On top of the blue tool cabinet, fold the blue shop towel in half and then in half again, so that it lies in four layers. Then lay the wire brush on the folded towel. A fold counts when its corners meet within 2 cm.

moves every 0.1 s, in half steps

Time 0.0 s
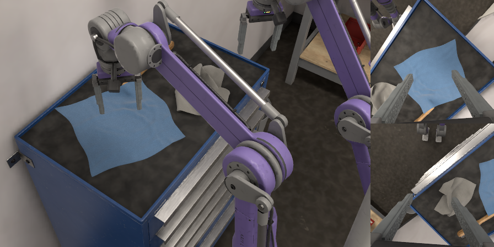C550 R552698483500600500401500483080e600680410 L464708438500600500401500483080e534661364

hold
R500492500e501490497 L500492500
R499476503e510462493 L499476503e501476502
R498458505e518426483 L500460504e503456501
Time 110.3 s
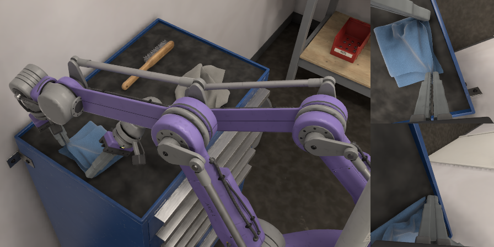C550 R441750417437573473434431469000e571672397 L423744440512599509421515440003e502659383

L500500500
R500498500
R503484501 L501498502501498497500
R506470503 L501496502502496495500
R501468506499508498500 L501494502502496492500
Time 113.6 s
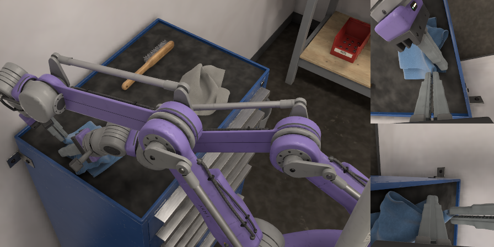C550 R420750436431566530449426545000e560683392 L422739441527595512433528431003e495664384

L486502487499492498500
L487506489499494498500
L490506490497494499500
L494504494
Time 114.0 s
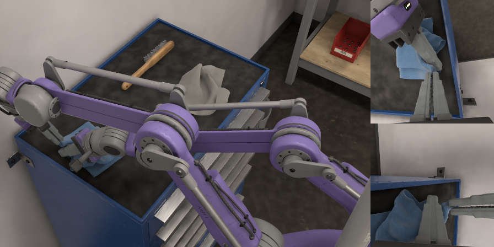C550 R420750436431566530449426545000e560683392 L420740438528595513437528428003e494665383

hold
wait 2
R502494495 L502502504
R504484491498498501500 L504504507
R508474485496494500500
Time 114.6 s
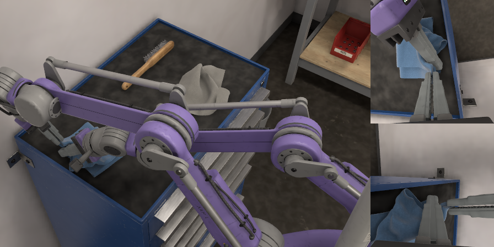C550 R421749435431566530449427545000e561681391 L420741439528595512437528428003e494665383

R512470480494490501500
R520468478493484499500
R526470477494478497500
R532470479494474494500
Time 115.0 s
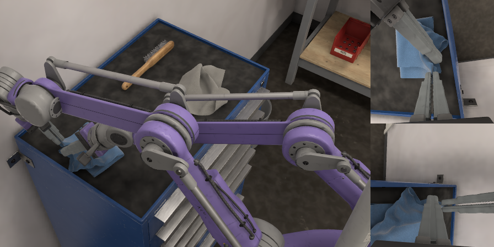C550 R424742430429568519444429542000e566675391 L420741439528595513437528428003e494665384

R534470479494472494500
R531472481494476494500
R524480485495482496500
R511490492497490499500
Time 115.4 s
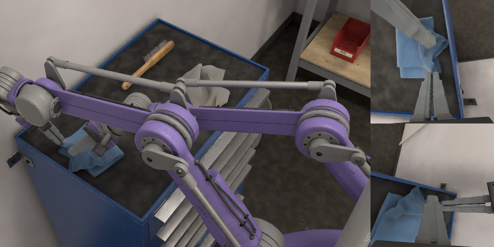C550 R431737426430571504434433534000e571670392 L420741439528595512437528428003e494665384

R504496498
hold
hold
R500504500492504498514
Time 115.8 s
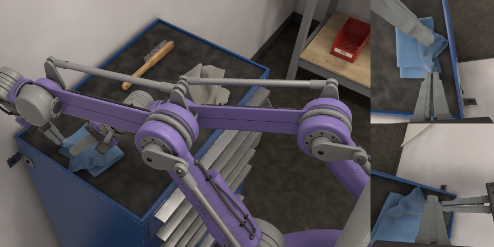C550 R431736426430571502434433534000e572670393 L420741439528595512437528428003e494665383

R501508497484510495509
R503512496477514492500
R502514495473518487500
R502514495470520486506
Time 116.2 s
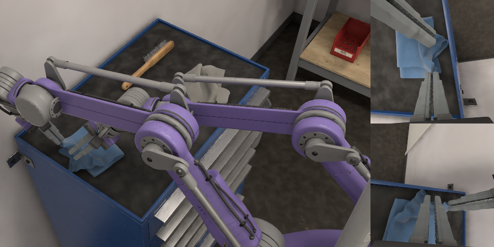C550 R432739425435576497435446553008e570672394 L420741439528595512437528428003e494665383

R502514495471520488511
R504514495471522488500
R503512494472522486506
R502512495472522486500
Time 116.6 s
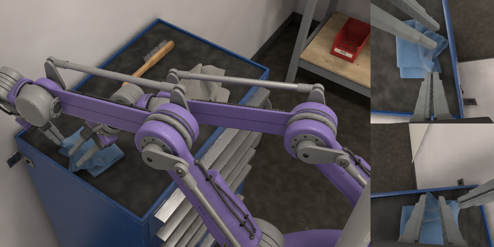C550 R432741423441580490441465573025e567676395 L420741439528595512437528428003e494665383

R502516495473522487505
R503518496475520486500
R500520496477518487500
R496524497486512491500
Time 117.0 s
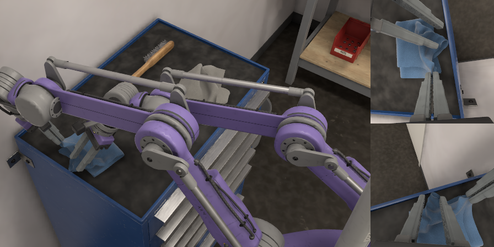C550 R432745423447583484450485585030e563681397 L420741439528595512437528428003e494665383

R496528497493506495500
R497526499
R498520501
R500512500
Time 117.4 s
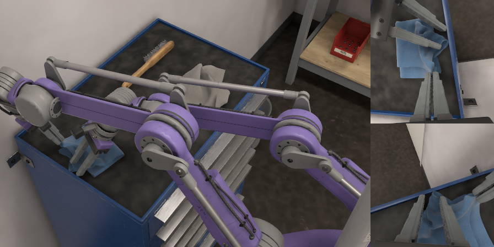C550 R432750422448584483451487586030e561684398 L420741439528595512437528428003e494665383

hold
hold
R500502500502500499492
hold
hold
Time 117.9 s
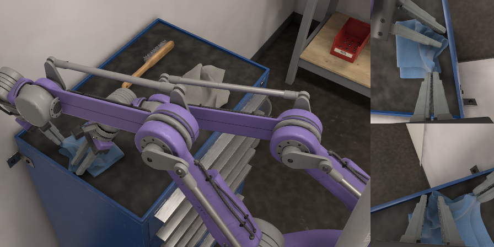C550 R432750422448584483451487586022e561684398 L420741439528595512437528428003e494665383

hold
R500500500500500500490
R500502500500500500490
hold
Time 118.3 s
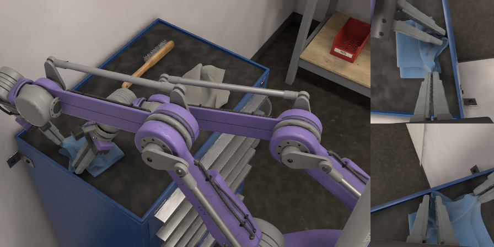C550 R432751422448584483451487586012e561684397 L420741439528595512437528428003e494665383

R498500501500500500503
R500500500500500500496
hold
hold
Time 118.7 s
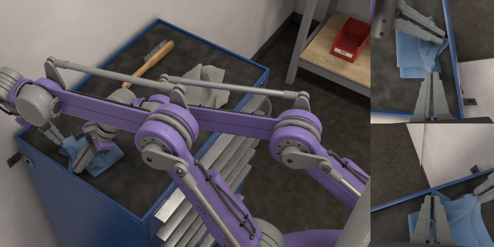C550 R432751422448584483451487586006e561684397 L420741439528595512437528428003e494665384

hold
R498500501500500500495
hold
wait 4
R500500500
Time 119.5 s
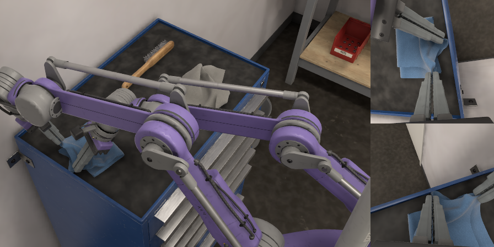C550 R432751423448584483451487586002e561684398 L420741439528595512437528428003e494665383

R502496499
R504484500
R508472502500498500500
R516470505503492501500
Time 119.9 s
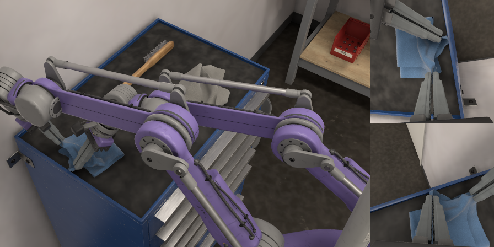C550 R433747423448584483450486586002e562682397 L420741439528595513437528428003e494665384

R522472507506484503500
R529474507510476506500
R534476509512470505500
R532482510511472503500
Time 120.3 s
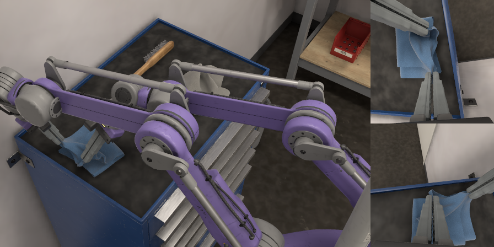C550 R440741425449583480436478574002e567677398 L420741439528595513437528428003e494665384

R525486509511476503500
R514492504
hold
R500500500
hold
R502500499500498500500
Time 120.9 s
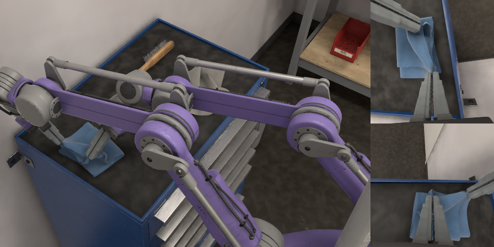C550 R442740425449584479431475568002e569675398 L420741439528595512437528428003e494665383

R512504496501496497500 L500504500500498500500
R520510494501494497500 L499508498500496500500
R520518494502494495500 L500516496498496505500
R515524494501494493500 L497522495497494511500
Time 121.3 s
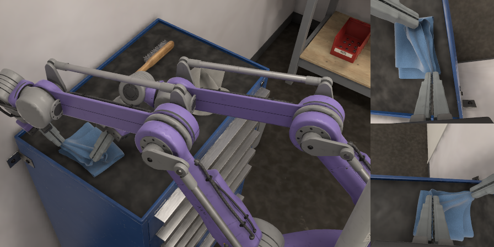C550 R445741425451584478429475565002e570674398 L420742439527595513438528427003e494664383

R511524494501496493500 L494526497499494514500
R506524494501496493500 L492526498498494517500
R504522495499498494500 L492524498499496519500
R504518495 L493520499498496517500
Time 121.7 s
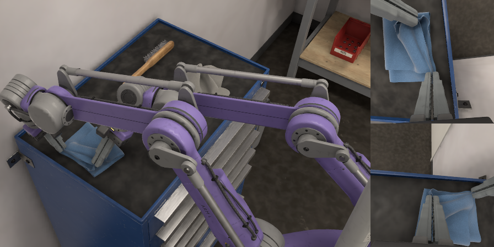C550 R445747424455586477426477563002e568676399 L420748437517598511438519424003e498661382

R505512497 L493516499499498512500
R505510497 L494512501
L492508502500498504500
R505502497
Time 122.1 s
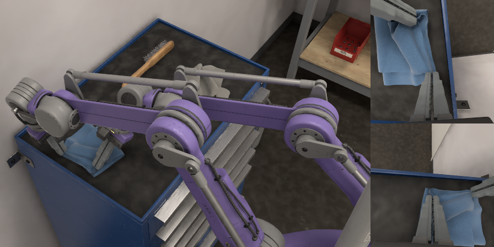C550 R445749424455586477426478563002e568676399 L420751437513599511438516423003e499661382

hold
L495500503502500504500
R505500497498498496514
R504500498498498496505
